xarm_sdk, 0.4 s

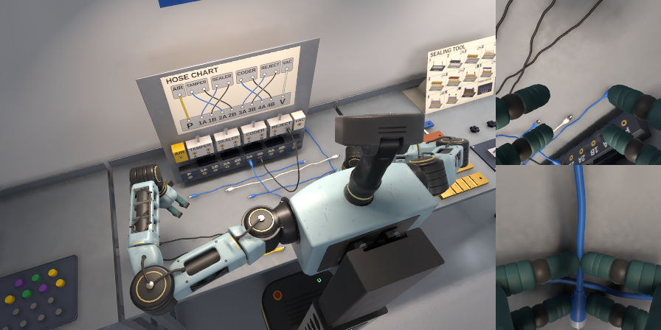R 328 -219 -9, 0 2 -100, 99 13 0, 0, tips 19 -7 109, 19 9 108, -19 12 108, -19 -12 108. L 332 459 221, 9 -12 -99, 77 64 -1, 40, tips 19 28 113, 19 -28 112, -19 -28 112, -19 28 112. Base. Camera -235 347 1115, 58 -16 -80, -31 -95 -4
right.set_servo_cartesian([328.1, -218.8, -8.6, 179.9, -1.2, 97.4])
right.set_gripper_position(0)
right.move_thumb(18.6, -6.5, 108.6)
right.move_index(18.6, 9.1, 108.4)
right.move_middle(-18.6, 11.9, 107.6)
right.move_ring(-18.6, -11.8, 107.6)
left.set_servo_cartesian([332.0, 459.1, 220.8, -179.6, 8.8, 129.8])
left.set_gripper_position(305)
left.move_thumb(18.6, 28.4, 112.6)
left.move_index(18.6, -27.9, 112.2)
left.move_middle(-18.6, -28.0, 112.2)
left.move_ring(-18.6, 28.3, 112.5)
base.move(0.0, 0.0, 0.0)

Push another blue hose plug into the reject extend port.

right.set_servo_cartesian([318.4, -203.7, 48.4, 179.9, -0.8, 102.0])
right.set_gripper_position(2)
right.move_thumb(18.6, 1.7, 102.5)
right.move_index(18.6, -3.7, 98.9)
right.move_middle(-18.6, 0.5, 100.0)
right.move_ring(-18.6, 0.3, 99.2)
left.set_servo_cartesian([332.5, 458.7, 220.9, -179.6, 8.8, 129.8])
left.set_gripper_position(304)
left.move_thumb(18.6, 28.2, 111.9)
left.move_index(18.6, -28.4, 112.3)
left.move_middle(-18.6, -28.3, 112.3)
left.move_ring(-18.6, 28.6, 112.1)
base.move(0.2, 0.0, 0.0)
